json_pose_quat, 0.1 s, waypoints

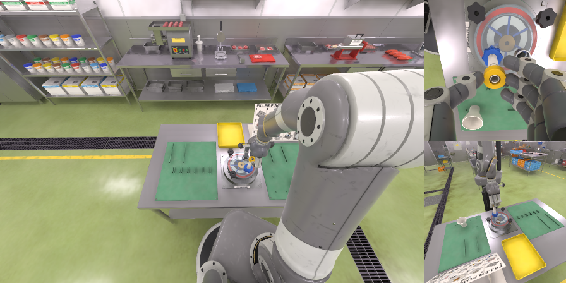R 463 149 232, 6 2 -100, 90 43 6, 32, tips 0 -30 175, 30 20 177, 0 26 178, -30 21 177. Base. Camera 8 187 911, 55 25 -80, 41 -91 0
{"arm": {"position": [0.463, 0.149, 0.232], "rotation": [0.017, 0.535, 0.844, 0.025], "gripper": 0.032, "thumb": [0.000, -0.030, 0.175], "index": [0.030, 0.020, 0.177], "middle": [0.000, 0.026, 0.178], "ring": [-0.030, 0.021, 0.177]}, "base": [0.000, 0.000, 0.000]}

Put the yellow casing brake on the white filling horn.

{"arm": {"position": [0.463, 0.149, 0.222], "rotation": [0.013, 0.539, 0.842, 0.023], "gripper": 0.017, "thumb": [0.000, -0.025, 0.174], "index": [0.030, 0.021, 0.177], "middle": [0.000, 0.017, 0.175], "ring": [-0.030, 0.022, 0.177]}, "base": [0.000, 0.000, -0.001]}
